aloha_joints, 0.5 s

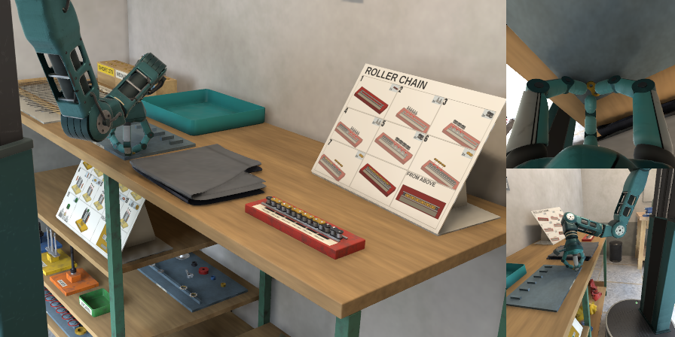R joints -5 15 97 42 -107 105, 452 104 7, 0 0 -100, 9 -100 0, 15, tips 0 -15 137, 14 8 137, -14 8 137. Torso joints 695. Base. Camera -835 -966 551, 83 45 -33, 49 -87 3
[-0.088, 0.270, 1.693, 0.739, -1.865, 1.832, 0.10, 0.000, -0.015, 0.137, 0.014, 0.008, 0.137, -0.014, 0.008, 0.137, 0.695, 0.000, 0.000, 0.000]

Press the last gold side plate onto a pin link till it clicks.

[-0.089, 0.280, 1.734, 0.748, -1.899, 1.876, 0.00, 0.000, -0.015, 0.136, 0.011, 0.007, 0.135, -0.012, 0.007, 0.135, 0.695, 0.000, 0.000, 0.000]
